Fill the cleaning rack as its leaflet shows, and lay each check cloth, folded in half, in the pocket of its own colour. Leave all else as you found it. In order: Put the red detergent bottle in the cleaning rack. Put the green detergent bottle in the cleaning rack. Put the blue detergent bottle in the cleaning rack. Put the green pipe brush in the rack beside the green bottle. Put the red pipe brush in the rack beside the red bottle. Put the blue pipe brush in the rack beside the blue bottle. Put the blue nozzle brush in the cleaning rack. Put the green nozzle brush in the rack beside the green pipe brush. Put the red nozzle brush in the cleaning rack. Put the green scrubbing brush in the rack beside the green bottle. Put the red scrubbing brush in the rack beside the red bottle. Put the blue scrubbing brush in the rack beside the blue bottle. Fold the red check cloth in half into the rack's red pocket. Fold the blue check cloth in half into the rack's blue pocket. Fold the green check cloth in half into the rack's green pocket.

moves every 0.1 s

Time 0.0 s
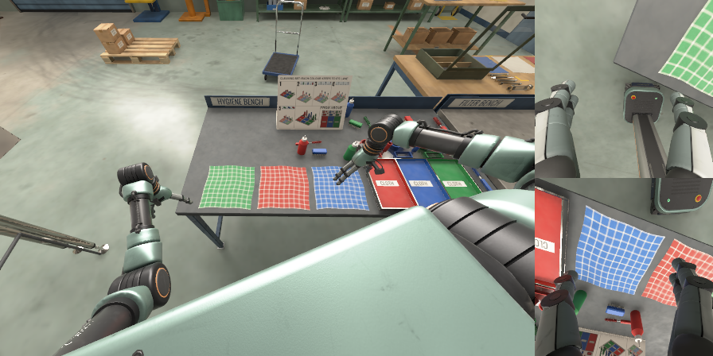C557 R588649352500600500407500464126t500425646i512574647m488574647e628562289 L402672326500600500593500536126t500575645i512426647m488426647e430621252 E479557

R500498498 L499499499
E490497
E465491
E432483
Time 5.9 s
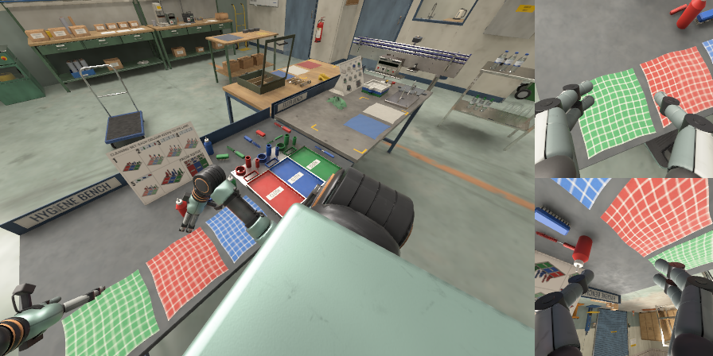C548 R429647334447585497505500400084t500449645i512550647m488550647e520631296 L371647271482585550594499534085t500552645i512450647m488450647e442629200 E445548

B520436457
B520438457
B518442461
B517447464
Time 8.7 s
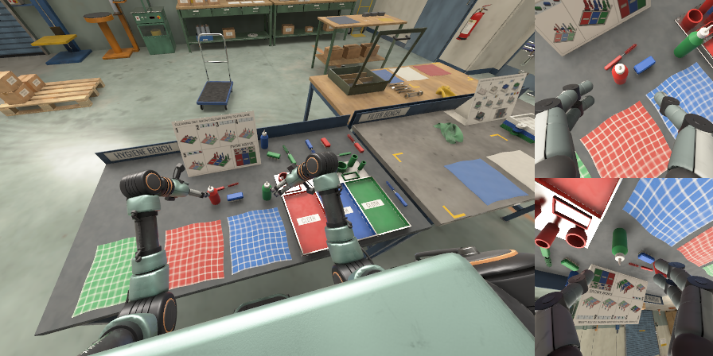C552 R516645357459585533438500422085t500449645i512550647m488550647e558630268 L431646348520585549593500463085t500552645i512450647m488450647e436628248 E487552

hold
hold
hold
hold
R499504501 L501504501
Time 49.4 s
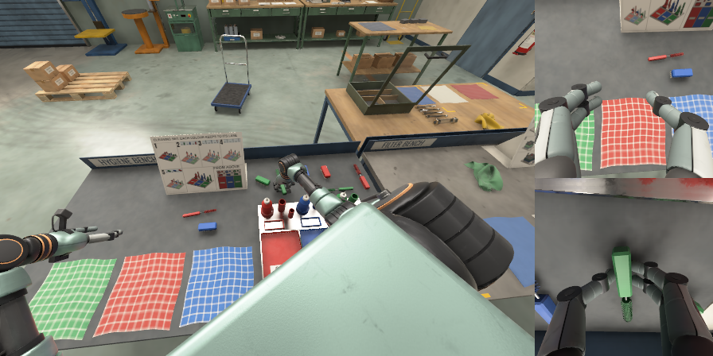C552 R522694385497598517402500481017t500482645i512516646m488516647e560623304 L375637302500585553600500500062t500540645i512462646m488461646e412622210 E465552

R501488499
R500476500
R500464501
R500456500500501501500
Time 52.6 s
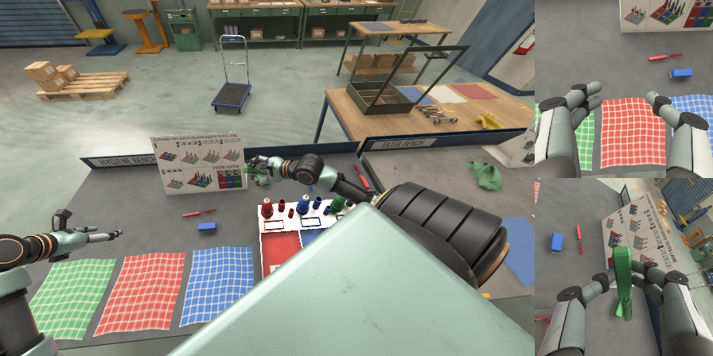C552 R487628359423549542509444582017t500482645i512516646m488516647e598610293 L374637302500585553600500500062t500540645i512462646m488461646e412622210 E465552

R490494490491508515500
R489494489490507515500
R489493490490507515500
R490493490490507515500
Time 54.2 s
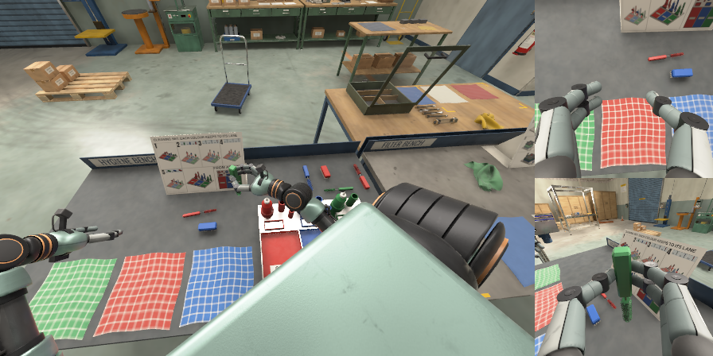C552 R474622349415517549550500587017t500482645i512516646m488516647e578626264 L374637302500585553600500500062t500540645i512462646m488461646e412622210 E465552

B498489487
B496477472
B493466458
B491455446
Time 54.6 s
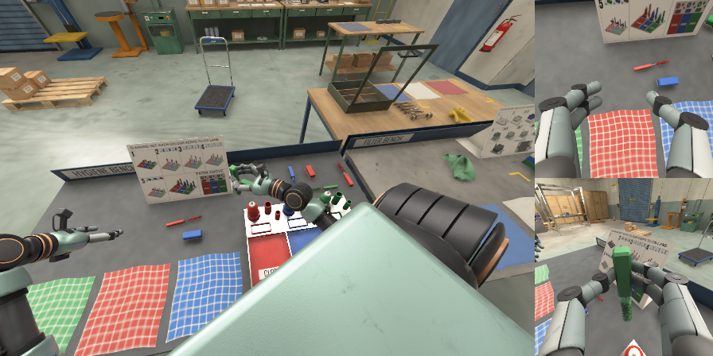C552 R475622350415518549550499587017t500482645i512516646m488516647e579626266 L376637302500585553600500500062t500540645i512462646m488461646e413622208 E465552

B489448438
B487442429
B486441427
B486439424
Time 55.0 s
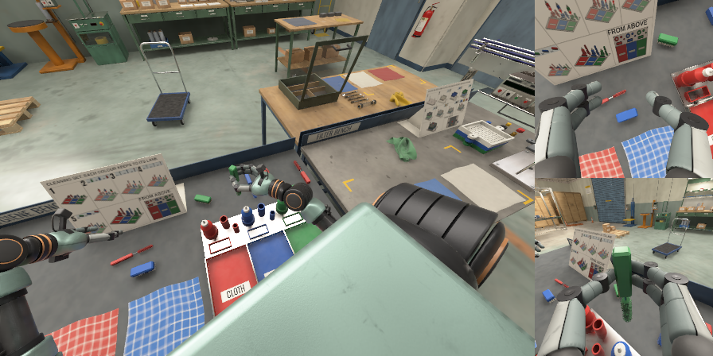C552 R474622349415517549550500587017t500482645i512516646m488516647e575626264 L375637302500585553600500500062t500540645i512462646m488461646e410622205 E465552

B487442428
B488448435
B490454443
B492463453
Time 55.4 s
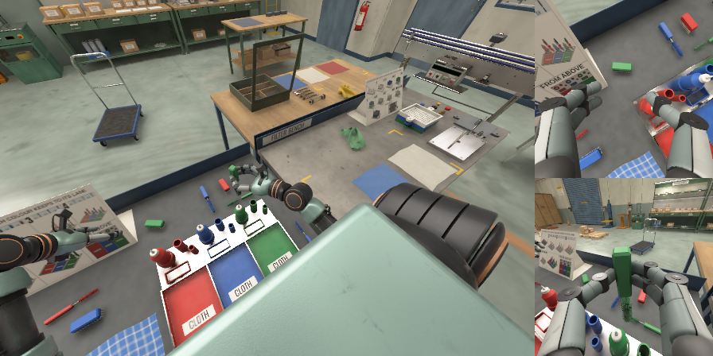C552 R474622349414517549550500587017t500482645i512516646m488516647e575626263 L374636301500585552600501500062t500540645i512462646m488461646e409622206 E465552

B495475468
B497486482
hold
hold
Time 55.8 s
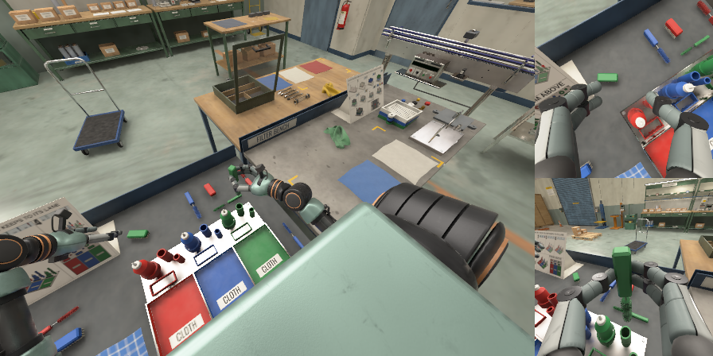C552 R473622349414517549550500587017t500482645i512516646m488516647e577626263 L374637302500585553600500500062t500540645i512462646m488461646e411622210 E465552

hold
hold
hold
hold
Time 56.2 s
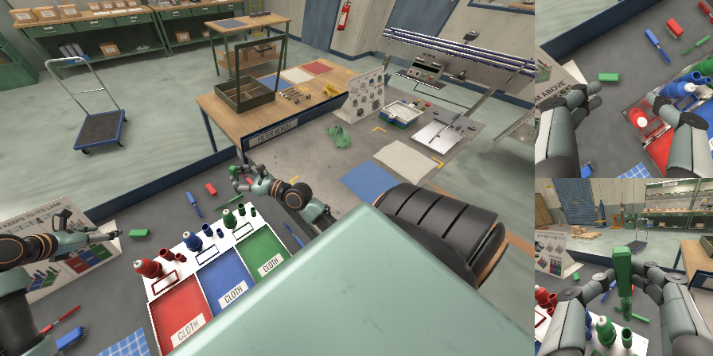C552 R474622349415517549550500587017t500482645i512516646m488516647e579626264 L374637302500585553600500500062t500540645i512462646m488461646e412622210 E465552

hold
hold
hold
E509502
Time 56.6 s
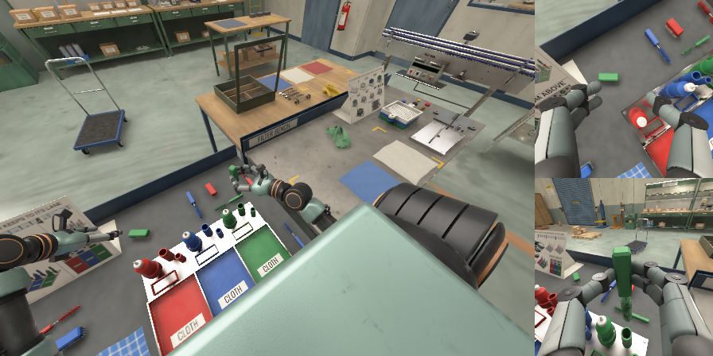C552 R474622349415517549550500587017t500482645i512516646m488516647e579626264 L375637302500585553600500500062t500540645i512462646m488461646e412622210 E465552

E532506
E562510
E585514
Rt500514495i500488495m500486495 E588514
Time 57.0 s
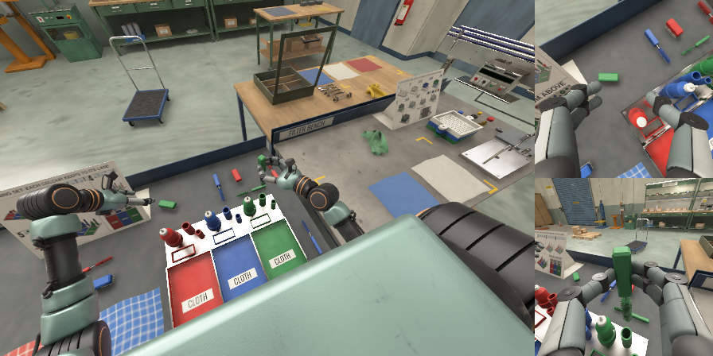C554 R505621353430517569570500571017t500482645i512516646m488516647e584625244 L396636332513585551597500474062t500540645i512462646m488461646e409621234 E480554

E567511
hold
hold
hold
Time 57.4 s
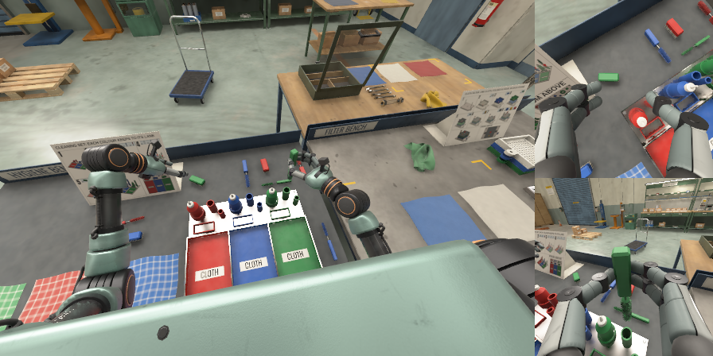C556 R526621351443517580582500558017t500482645i512515646m488515646e585625230 L416635350522585548591500458062t500540645i512462646m488461646e411621251 E490556

hold
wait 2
R500500499
R500504499
R500509499
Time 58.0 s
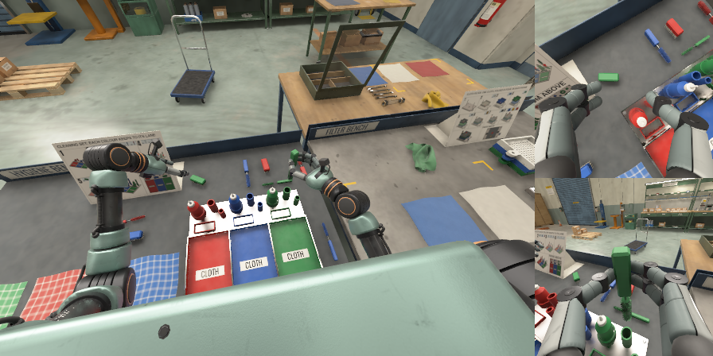C556 R526622351444517581582500557017t500482645i512515646m488515646e584625229 L416635350522585548590500457062t500540645i512462646m488461646e411621251 E490556

R500515499
R500519499499500501500
R500522499
R500522499
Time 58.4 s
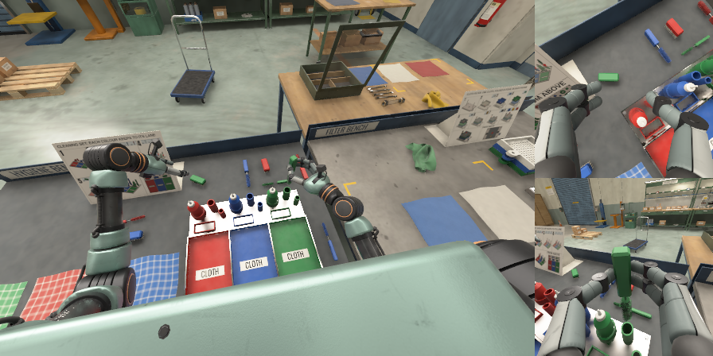C556 R526631351443518581582501557017t500482645i512515646m488515646e582625227 L416635350522585548590500457062t500540645i512462646m488461646e411621251 E490556

R500522499499500500500
R500520499
R500515500
R500510499
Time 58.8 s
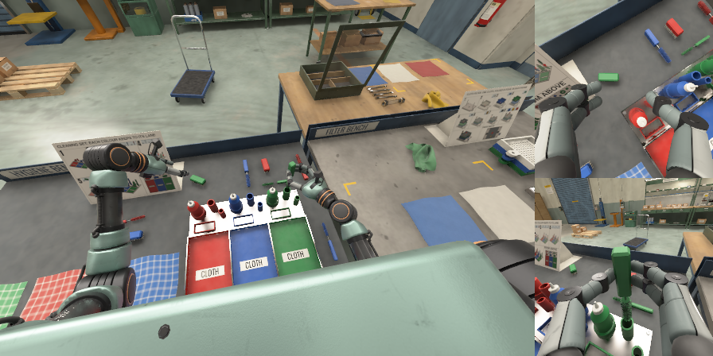C556 R526638351443518580582502557017t500482645i512515646m488515646e579626227 L416635350522585548590500457062t500540645i512462646m488461646e411621251 E490556

R500505499
hold
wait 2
R500500499
R500503499
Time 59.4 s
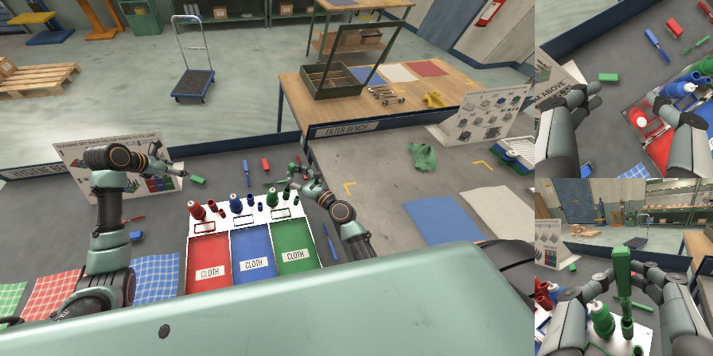C556 R526640351443518580582501557017t500482645i512515646m488515646e578626227 L416635350522585548590500457062t500540645i512462646m488461646e411621251 E490556

R500505498
R500505498500500501500
R500505499
R500505499
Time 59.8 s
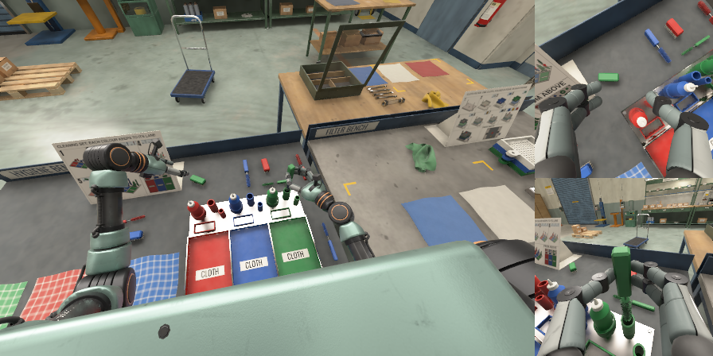C556 R526642351443518580582502557017t500482645i512515646m488515646e577626227 L416635350522585548590500457062t500540645i512462646m488461646e411621251 E490556

R500505499
R501505499t500515494i500489496m500487495
R501504499
R501504499
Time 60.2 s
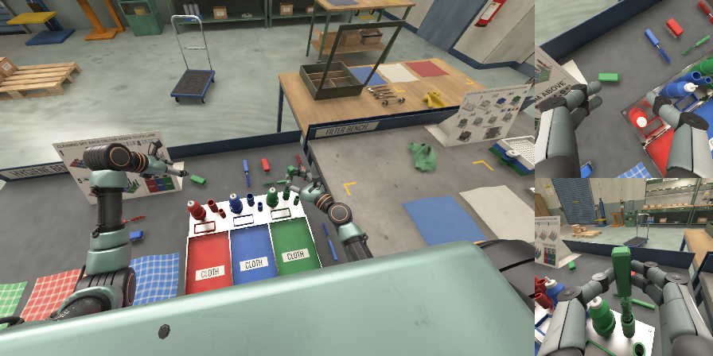C556 R526644351443518580582502557017t500482645i512515646m488515646e577626227 L416635350522585548590500457062t500540645i512462646m488461646e411621251 E490556

R500505499
R500505499
R500505499
R501505499
